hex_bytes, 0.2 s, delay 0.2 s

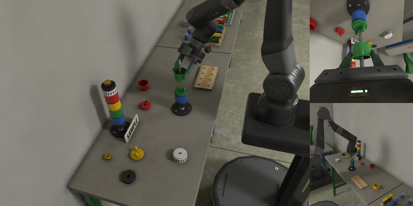R 42 688 908, -54 72 -43, 62 0 -78, 57. Base. Camera 911, -7 69 72, 99 10 0

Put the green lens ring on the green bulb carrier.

8AD8098C280080080092C800800800
